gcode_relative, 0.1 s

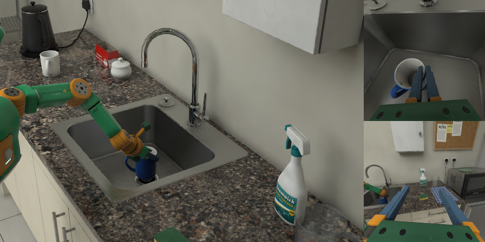R 247 -252 1245, 81 58 -7, 57 -81 -13, 80. L 389 513 835, 28 67 -69, 90 -44 -7, 8. Camera 811 -968 1859, -18 85 -49, 98 22 1

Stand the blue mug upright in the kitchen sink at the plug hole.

T2 G91 G1 X-1.0 Y-0.2 Z-4.4 A0.0 B0.0 C0.0 S0.0
